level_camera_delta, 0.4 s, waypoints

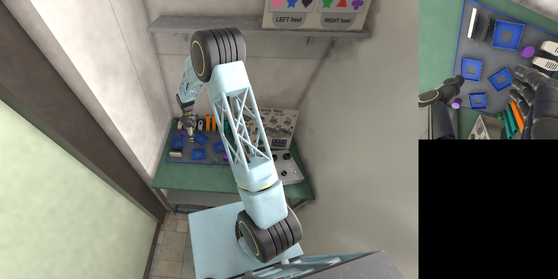R -132 773 699, 0 100 0, -20 0 98, 104, tips 0 -65 176, 30 62 178, 0 62 178, -30 62 178. Base. Camera 952, 0 77 64, 100 0 0

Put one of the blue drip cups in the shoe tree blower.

R463529519501563500499t500500500i500501500m500501500r500501500 B500500500
